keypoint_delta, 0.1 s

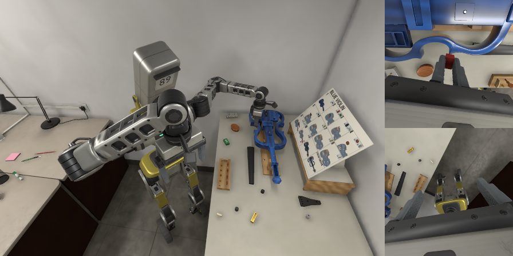R -62 436 329, 0 100 0, -83 0 -56, 110. L 327 782 898, 0 100 0, -38 0 -92, 16. Base. Camera 931, -6 66 75, 100 9 0

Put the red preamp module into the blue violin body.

R500500500 L522504550510499517494499489
